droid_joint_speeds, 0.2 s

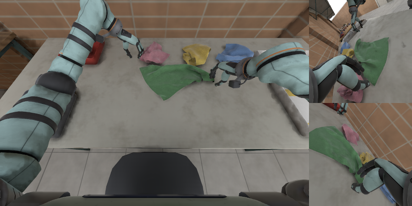R joints 43 80 -21 133 86 -86 72, 482 -256 97, 3 0 -100, 97 24 3, 27, tips 13 20 104, 17 59 105, 3 60 105. L joints 78 31 -23 63 119 -113 -16, 626 95 102, -1 -3 -100, -2 100 -3, 26, tips 13 -20 104, 18 -58 105, 3 -59 105. Torso joints 155. Base. Head 0 49. Camera 194 -1 446, 46 0 -89, 0 -100 0

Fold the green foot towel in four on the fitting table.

[0.71, -0.71, -0.79, 0.22, -0.31, -0.93, 1.16, 0.68, 0.002, 0.000, -0.002, 0.000, 0.000, 0.000, 0.000, 0.000, 0.000, -0.03, -0.12, 0.03, -0.18, -0.09, 0.06, -0.28, 0.68, 0.000, 0.000, 0.000, 0.000, 0.000, 0.000, 0.000, 0.000, 0.000, 0.005, 0.000, 0.000, 0.00, 0.00, 0.00]
